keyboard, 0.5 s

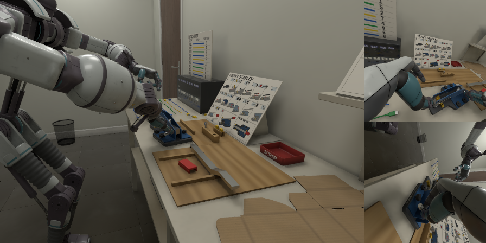R -57 320 913, 62 69 36, -50 -1 87, 0, tips 21 48 152, 25 69 155, 9 55 83. L -164 193 1214, 21 71 -67, -95 0 -30, 34, tips 21 -20 153, 21 -95 154, 9 -55 93. Camera 385, 0 30 96, 100 0 0

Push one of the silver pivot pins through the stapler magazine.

R> z20 thumb 0 -19 0 index -2 14 0 middle 0 0 3
